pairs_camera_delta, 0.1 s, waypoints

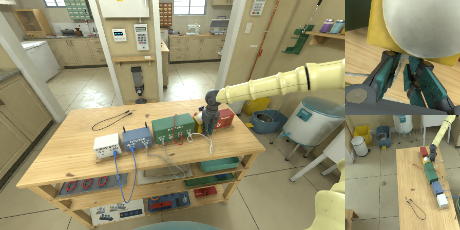R 209 97 802, 1 78 62, 95 -20 24, 16. Base. Camera 632, 0 -78 -62

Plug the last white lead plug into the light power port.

position x=-3 y=-4 z=+5 rotation rx=+2.1 ry=-1.0 rz=+0.3 grip=-16 | base forward=+0 left=+0 turn_left=+0.0
